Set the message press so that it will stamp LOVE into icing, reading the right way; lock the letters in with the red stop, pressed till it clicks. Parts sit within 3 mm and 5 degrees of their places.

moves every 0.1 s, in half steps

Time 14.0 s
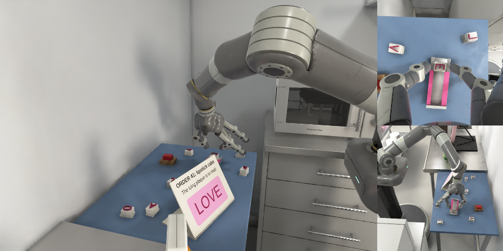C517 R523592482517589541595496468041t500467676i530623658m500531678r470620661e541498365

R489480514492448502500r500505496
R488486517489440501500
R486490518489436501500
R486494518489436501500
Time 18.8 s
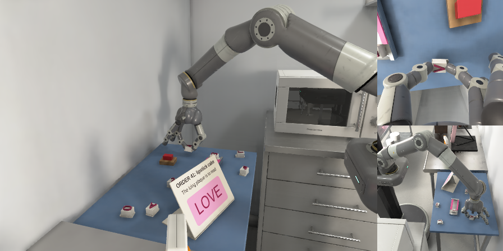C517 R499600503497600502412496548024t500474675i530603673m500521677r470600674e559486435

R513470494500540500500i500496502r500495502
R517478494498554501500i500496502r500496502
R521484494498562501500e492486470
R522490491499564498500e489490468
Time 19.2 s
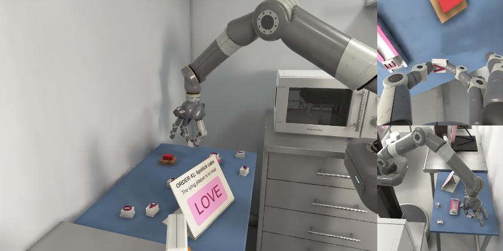C517 R503595502497600502437496578024t500474675i530598675m500521677r470595676e559482430

R522492489499564498500i500497501
R522492491500564500500
R523494493500564500500
R522496491499564498500
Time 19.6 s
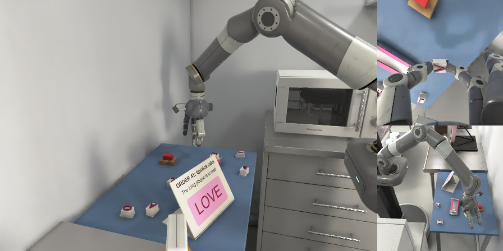C517 R508593500498600503483496598024t500474675i530595676m500521677r470594677e557480424

R522496491499564498500
R522496491500564500500
R522498491500564500500
R522498491500564500500
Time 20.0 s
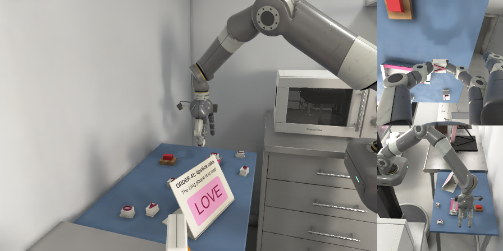C517 R513592498500600503533497594024t500474675i530595676m500521677r470594677e555479419

R522500491500564500500
R522500491500564500500
R522500491499564498500
R522500491499564498500
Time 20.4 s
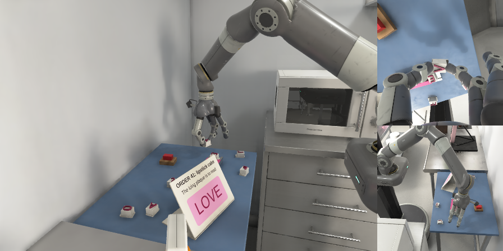C517 R518592496502600502575497566024t500474675i530595676m500521677r470594677e553479413

R521502492500564500500e483512475
R522502491500564500500
R522504491500564500500
R522506491500564500500
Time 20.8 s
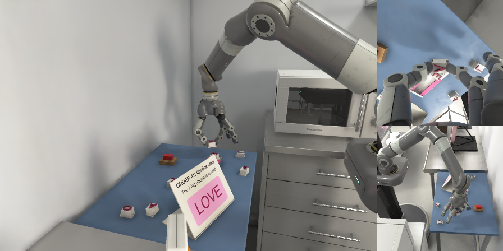C517 R523593494502600501598497521024t500474675i530595676m500521677r470594677e550482408

R522508491500562500500
R522510491499562498500
R519514493499554498500
R513520496500542500500
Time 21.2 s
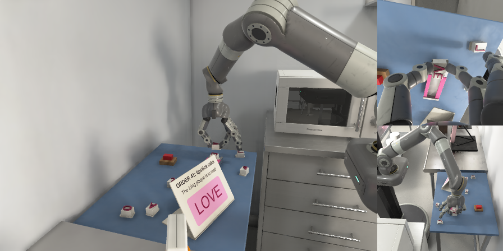C517 R527595492503600500597497475024t500474675i530595676m500521677r470594677e546485405

R509522496500528500500
R505522497500516500500
R504514498
hold
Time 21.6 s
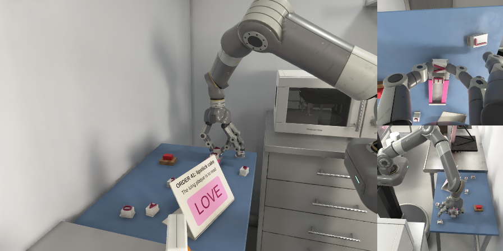C517 R529600491503600499592497461024t500474675i530595676m500521677r470594677e544488404

hold
R500500500500500500500
hold
R498504501
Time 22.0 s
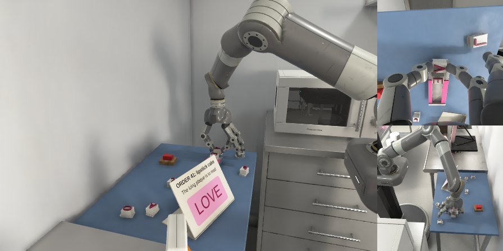C517 R529600491503600499592497461024t500474675i530595676m500521677r470594677e544488404

R497506499498502501500
R496506497
R497504495
R494502487
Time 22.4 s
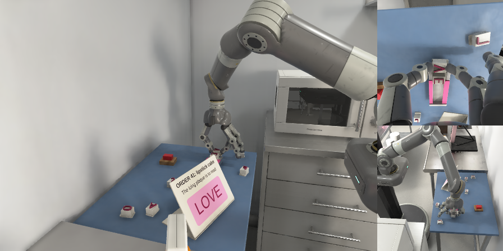C517 R528601490502600498592497460024t500474675i530595676m500521677r470594677e544489404

R492502479
R489500474
R489500472
R490502476
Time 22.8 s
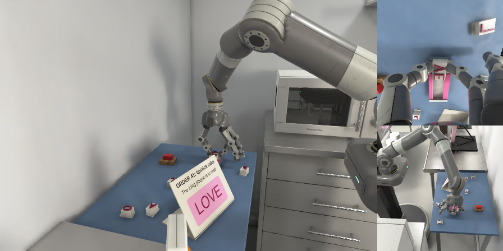C517 R526601485502600498592497460024t500474675i530595676m500521677r470594677e544488400

R492502479
R494502487
R497502495
hold
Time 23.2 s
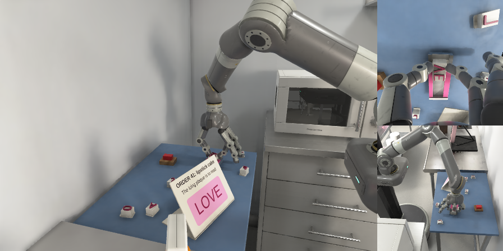C517 R525602482502600498592497460024t500474675i530595676m500521677r470594677e544488398

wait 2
Rt500510497m500486495
R500502500t500501500m500499500
Rt500498500m500501500
R500500500t500497500m500502500
R500498500t500496500m500503500
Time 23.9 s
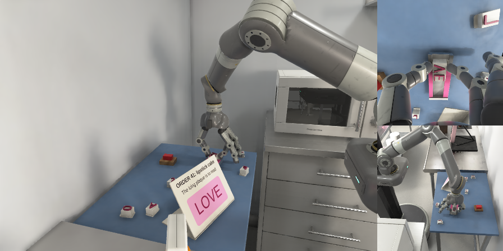C517 R525602482502600498592497460029t500471675i530595676m500524677r470594677e543488398

R500496500m500503500
R500490500i500504498m500504500r500504498
R500484500i500516491m500504500r500516491
R500474500i500517491r500520489
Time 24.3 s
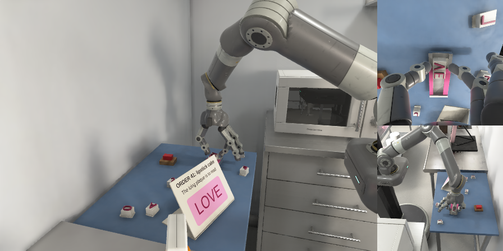C517 R525599482502600498592497460036t500469675i530604671m500528678r470604672e544487397

R499466498t500499500i500516490r500520488
R485462487504498498500i500514489m500501500r500514489
R469462473507498496500t500495500i500512491m500505500r500509492
R443470452511496495500r500506495
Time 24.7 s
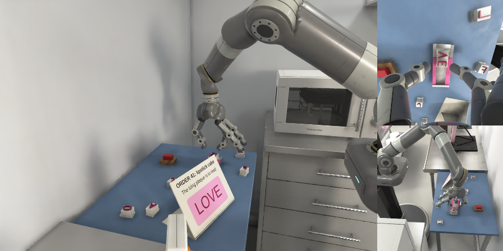C517 R520591478504600502592497461042t500466676i530623659m500531678r470622659e546484392

R421482434513492494500i500504497m500504500r500504497
R409490424513490494500
R406494419511490495500
R408494418510492497500
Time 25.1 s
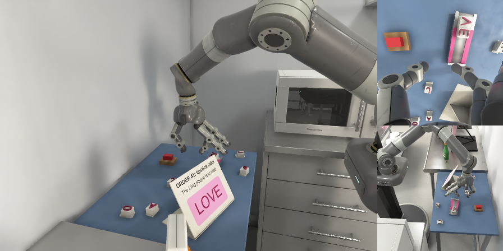C517 R499588462507599512594497467047t500464676i530624657m500534678r470625657e544488376

R411496415506492499500
R412498412504490498500
R415498410502490499500e493532459
R421498407498492501500
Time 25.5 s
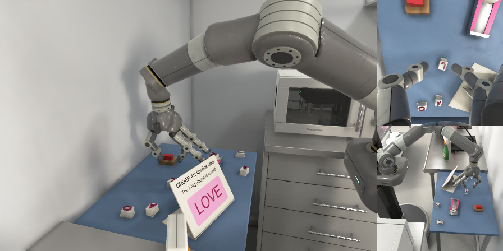C517 R480588442508599515596496474047t500464676i530625657m500534678r470625657e542494364

R424498404495492503500
R426500405493492504500
R430504403492492502500
R434512399487494502500
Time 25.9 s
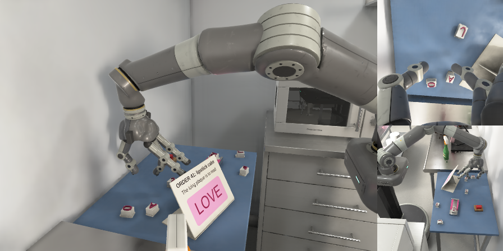C517 R463588420506599510598496479047t500464676i530625657m500534678r470625657e541500361

R442520401484494504500
R460530415485494505500
R476534434488496504500
R488532457490498503500
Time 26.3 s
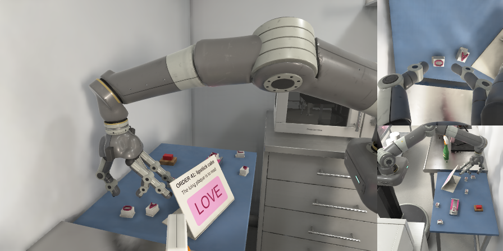C517 R455595402504600501598496483047t500464676i530625657m500534678r470625657e539505359

R496528482
R500516496
hold
hold
hold
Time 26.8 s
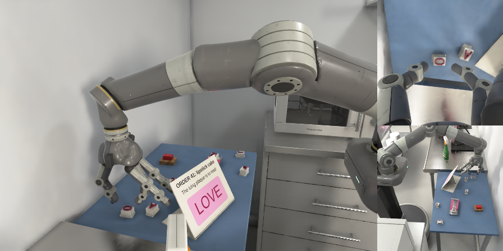C517 R455598401504600500599496483047t500464676i530625657m500534678r470625657e539506359

hold
hold
R501516502t500501500m500498500
R501532502t500505499i500498502m500493499r500497502
R500536500t500501500i500500499m500498500r500499500
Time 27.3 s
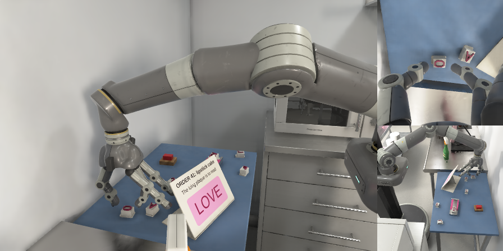C517 R455601401504600499598496483044t500465675i530624657m500532677r470624658e539508359

R500528500t500506499i500498502m500491498r500497503
R502516499t500502501i500502498m500499501r500503498
R500508500t500504501m500497501
Rt500503501i500503497m500498502
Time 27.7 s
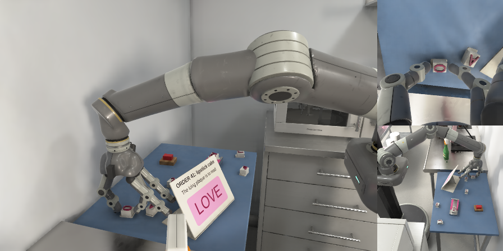C517 R455606401504600500598496483036t500469676i530622659m500528678r470625657e538510359

Rt500505500m500496500
Rt500505500m500495500
Rt500505500m500494500
Rt500502500m500499500
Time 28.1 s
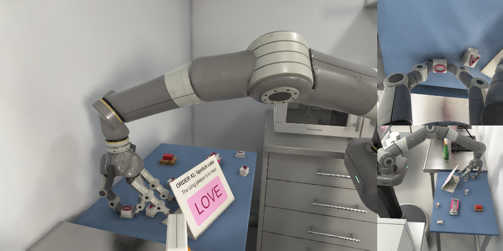C517 R455606401503600500599497483027t500473676i530621660m500523679r470625657e538510359

Rt500507498i500502498m500489496r500498502
Rt500515494i500498501m500477490r500495505
R503496501t500520492i500495504m500470486r500491508
R503488501i500494505m500471487r500492507
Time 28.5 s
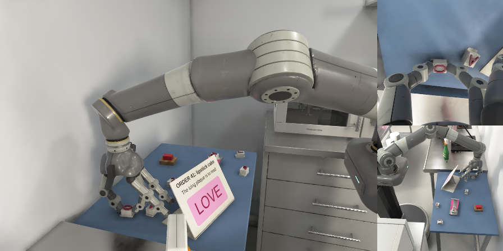C517 R455605401504600500599496483024t500475675i530614666m500522677r470618663e538509359

R500480500t500519493i500495504m500470487r500492506
R499474503i500496503r500492506
R498466514502490499500
R500462531506476499500
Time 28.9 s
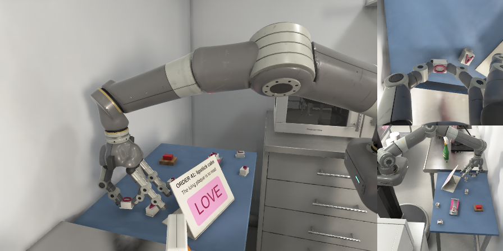C517 R455599403504600501599497489024t500475675i530610669m500522677r470609670e539506360

R505468551512460501500
R513474567516446501500i500498501r500499501e510474502
R530478574516438501500e519460497
R543480577515436504500e528440497
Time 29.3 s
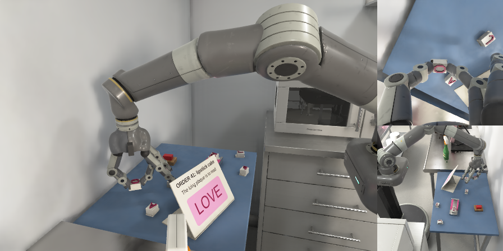C517 R460593418499599513595497531023t500475675i530607671m500522677r470608670e541499361

R554482578512434505500i500497502e534426506
R562486576509434505500e539418521
R568488578507434505500e543414541
R569490577507432505500
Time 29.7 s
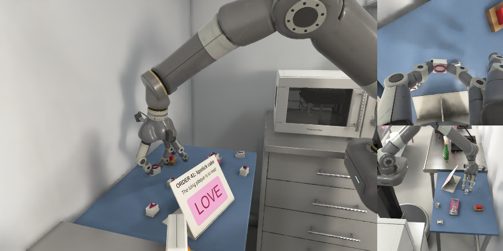C517 R473590436487598516567497574023t500475675i530605672m500522677r470608670e549482366

R571490576504432504500
R571490576501434502500i500501499
R570492579500434500500
R570494579500432500500i500500499
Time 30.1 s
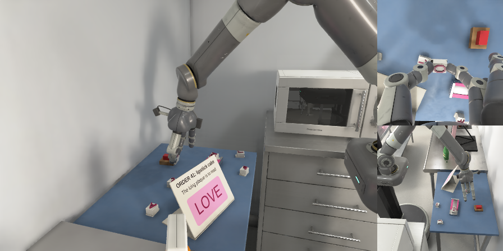C517 R489589453478597508520497598023t500475675i530605672m500522677r470608670e560466387

R572494578499432498500i500497501
R572494578499432494500i500495502
R571496576501432493500i500494503
R568500575503432492500i500494503
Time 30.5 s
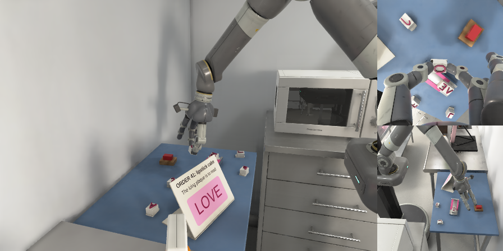C517 R505588469481598498467496594023t500475675i530599674m500522677r470608670e568462407

R569502573504434489500i500494502
R569506571505434488500
R564514567507434488500
R561524561512436488500
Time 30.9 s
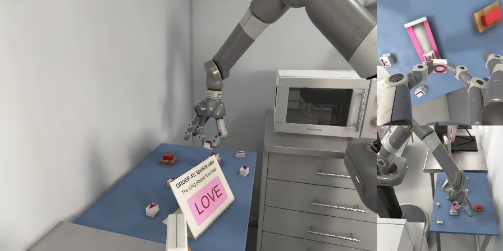C517 R520590485492600495425497566023t500475675i530594676m500522677r470608670e572464420

R550534547513444489500
R540540532512456492500
R525536519509472496500
R511528508505488497500
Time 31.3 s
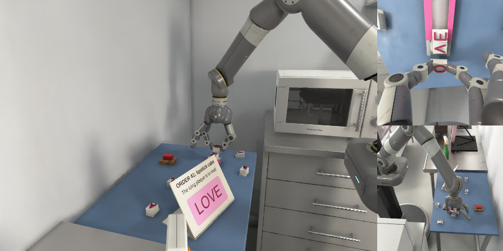C517 R528598491497600501409497541023t500475675i530594676m500522677r470608670e572466426

R504516503502496499500
hold
hold
hold
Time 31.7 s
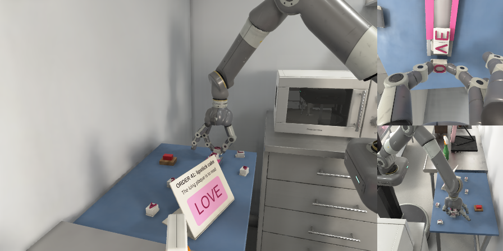C517 R528600492497600501408497540023t500475675i530594676m500522677r470608670e571467427

R499502498
R498506496
R497506495
R496504493
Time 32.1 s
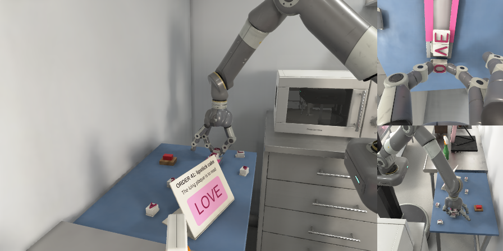C517 R528601491497600501408497540023t500475675i530594676m500522677r470608670e571468427

R496502487e494500487
R493502481
R489500474
R489500472
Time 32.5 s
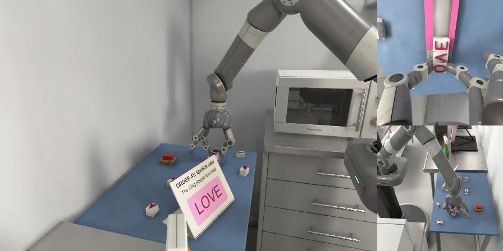C517 R526601486497600501408497540023t500475675i530594676m500522677r470608670e570467424

R489502474
R491502478
R494502487
R497502495
